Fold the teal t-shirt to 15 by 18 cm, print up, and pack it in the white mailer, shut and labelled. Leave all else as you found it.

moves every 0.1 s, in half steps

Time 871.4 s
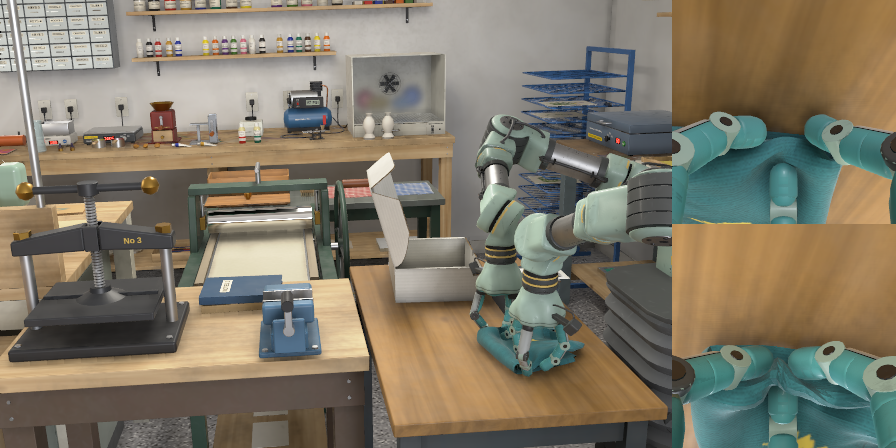C516 R575653584502600492599497490013t500483644i513507644m490505641e589567652 L581652551498600508442505419027t500523646i518490645m482489645e607564487

R503504497t500493503i508506504m489507507 L501502504t500499500i499500500m499500501
Rt500496502i505504502m491506505 L501502504t500495499i494504498m506504498
R503506495t500503499i495498498m500500501 Lt500502502i505497504m497498503
R503506495t500511496i486492493m509495496 L501502504t500497499i496502499m504502499
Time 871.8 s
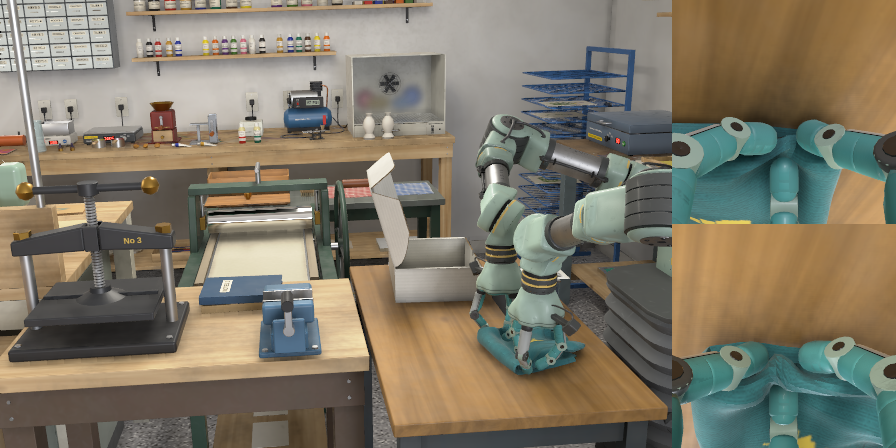C516 R575653584502600492599497490018t500481645i516509645m488507643e589567652 L581652551498600508442505419016t500517645i512493644m486492643e606564487

R505504494t500519491i477487485m518490489 L501502502t500487494i485509491m515509492
Rt500520489i476487483m520488486 L501502504t500478488i474515481m525514483
R504502499i479488485m520489486 L501502504i479512484
R504502499t500517490 L501502504t500485492m520511486
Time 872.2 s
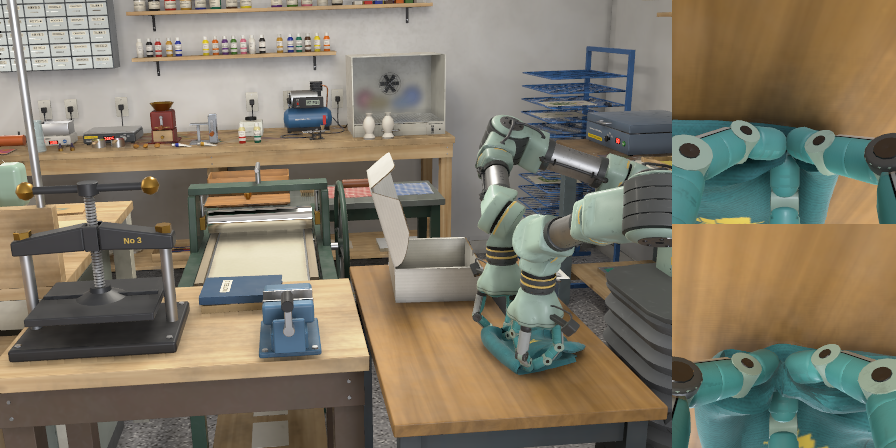C516 R575653583502600492599497490004t500488643i508504641m492504641e589568651 L581653552498600508442505419002t500510642i507497641m492496641e606565488

R503504497 L501502504
R503504495 L501502504i479511485
R503504495 L502502506t500485491m520511485
R503502495 L500504506
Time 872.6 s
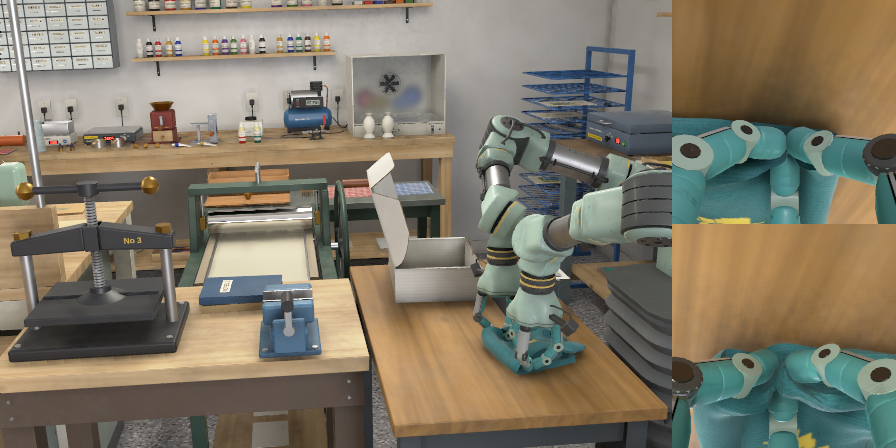C516 R575653583502600492599497490004t500488643i508504642m492504641e589568650 L581653552498600508442505419002t500510642i508497641m492496641e605565488

R503504497 Lt500484491m521511485
hold
Li478511484
hold
Lm521512485
Lt500484490
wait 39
L502502499
R502500499 L502500499
R502496499 L503498497501500502500
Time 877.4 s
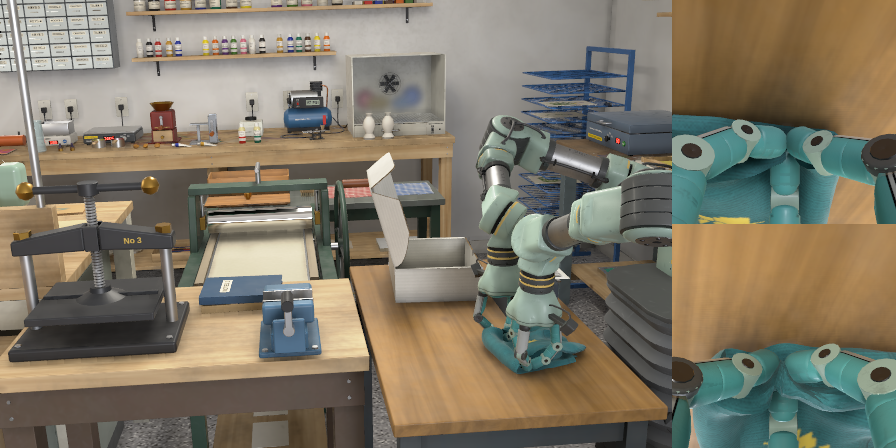C516 R575653582502600492599497490004t500488643i508504642m492504641e589568650 L581653553498600508442505419002t500510643i508497642m492496642e605565489

R502488499500498500500 L505492494m521512484
R502480499 L504488493502500501500
R502474499 L506486492502500501500t500483490
R502472501t500517490i479489485m520489486 L504486493t500484490m521511484
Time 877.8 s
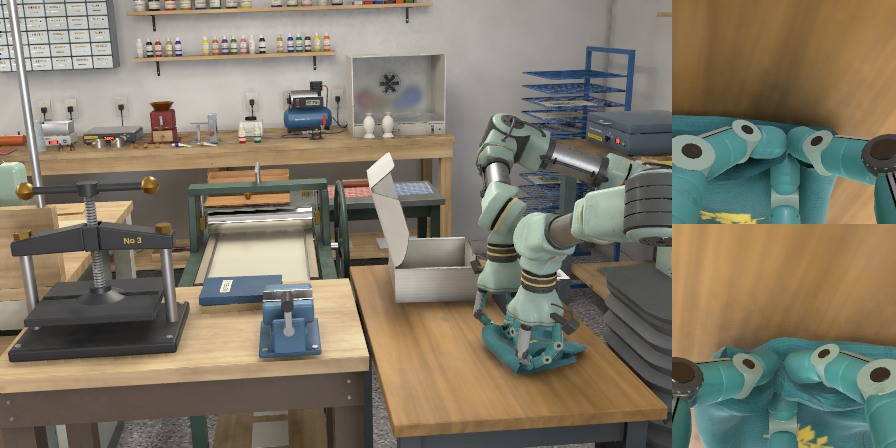C516 R575651582502600492600497491004t500489643i508504642m492504641e589566650 L581652552498600509442506419002t500510643i508497642m492496642e606564487

R502476501499500498500 L505488494502500501500t500491495i486506491m513507491
R501480502 L503490495502500501500t500506500i503497500m497498500
Ri479488484 L503494497502502501500t500517503i515490504m485491504
L503494497502504501500t500518504i518488505m483489505
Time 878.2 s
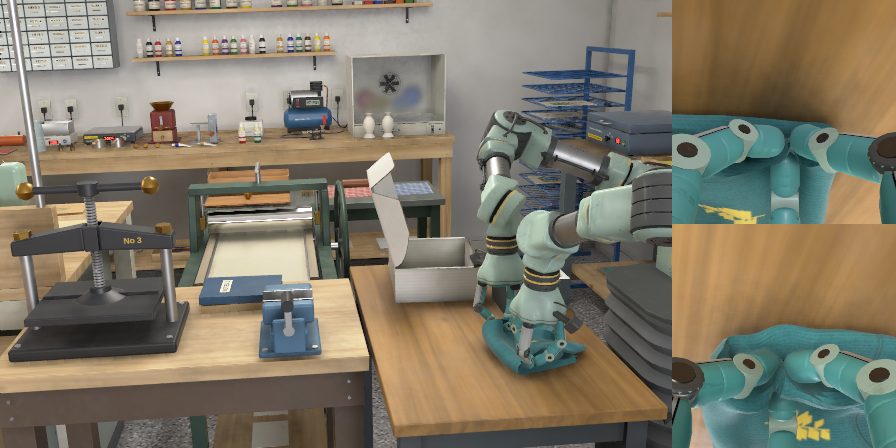C516 R575648582503600492600496491004t500489643i508504642m492504641e590565651 L581650551497599510442507419013t500517644i511494643m488494643e608564485

L504496499502504501500i514491504m486491504
L504494499503504503500t500504501i506496501m494496501
L503496497505502503500i501499500
L503494497504502501500t500504500i503498500m497498500
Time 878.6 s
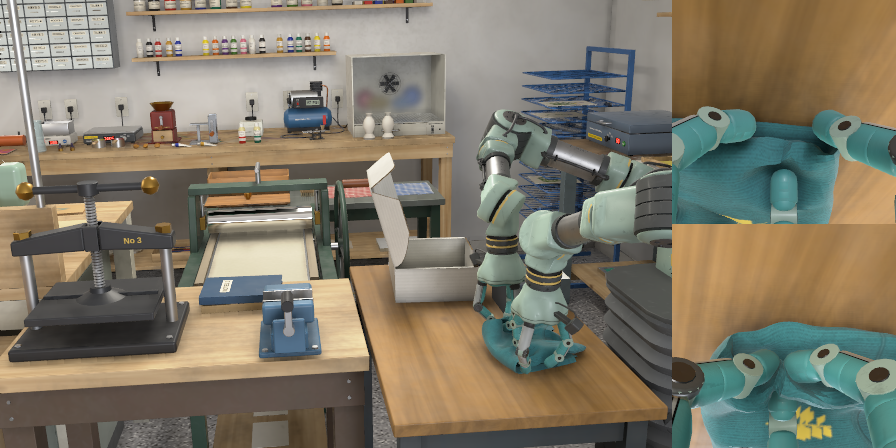C516 R575648582503600492600496491004t500489643i508504642m492504641e590565651 L581650551496599512440507420041t500528647i524486646m475486646e608564483

L503494495504504501500t500509500i508495500m493496500
L501490496502504501500i507496500m493496500
L501488496503506503500
L503484495505506503500
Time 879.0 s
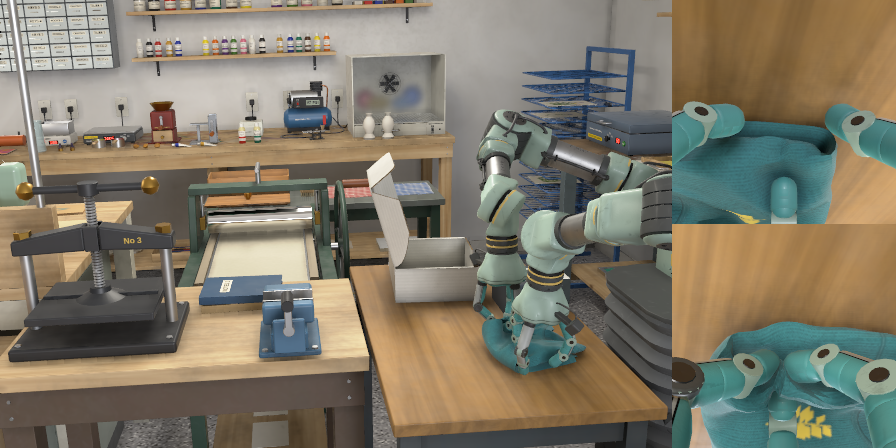C516 R575648582503600492600496491004t500489643i508504642m492504641e590565651 L581649550495599515438509422057t500537647i531482647m469482646e610564481

L502484493505506503500
L502482493505506503500
L502484493
L503484495504504501500
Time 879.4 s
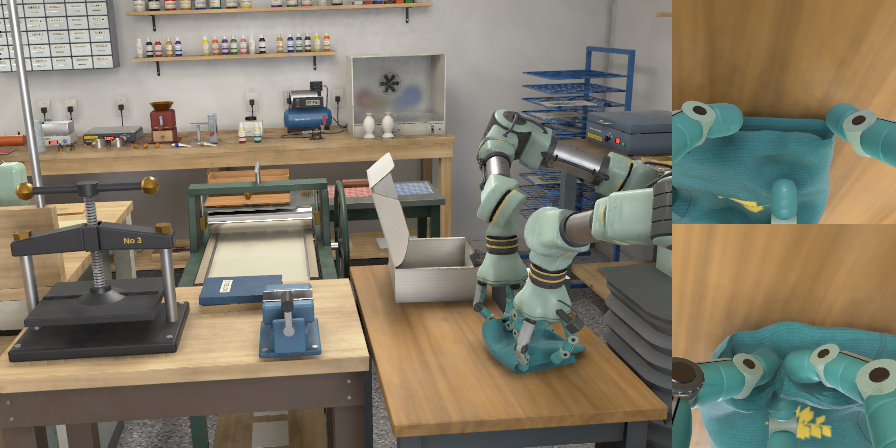C516 R575648582503600492600496491004t500489643i508504642m492504641e590565651 L581646548494598518435510425058t500537647i532482647m468481646e612564478

L503488497502504501500
L501490498
L502494499501502502500
hold
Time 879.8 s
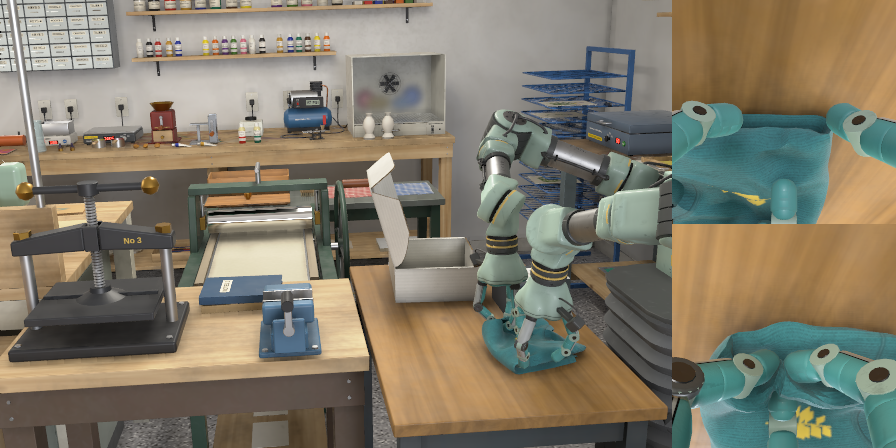C516 R575648582503600492600496491004t500489643i508504642m492504641e590565651 L581645548494598519434510426058t500537647i532482647m468481646e613563477

hold
L499498502500502500500t500497500i498501500m503502500
R502500501 L497498503499504498500t500493498i492505498m508505498
R502502501501500502500 L493500504499508498500t500497500i498501500m502501500
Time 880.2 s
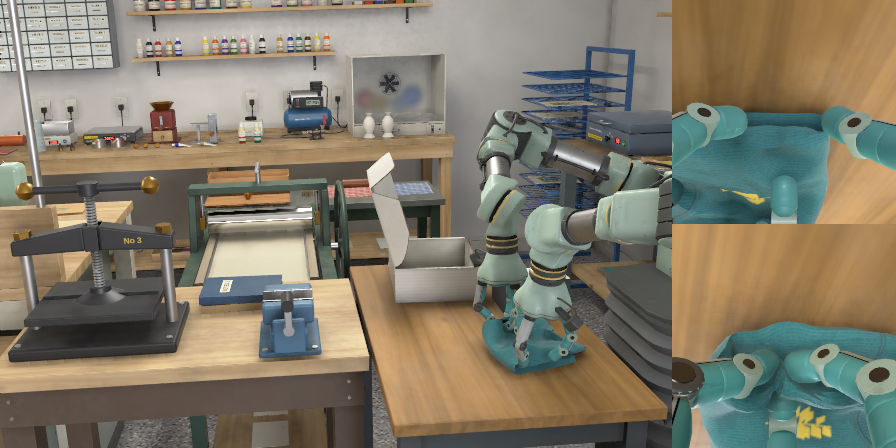C516 R575648582503600492600496491004t500489643i508504642m492504641e590565651 L581645548495598519433511427048t500533646i528484646m472484646e613564477

R503504503 L490500507497512497500t500492498i490505497m509505497
R503504503 L486502508497514497500t500502501i502499501m498499501
R503504503 L484502509497516497500i503498501
R501504504 L484502509497516497500t500504501
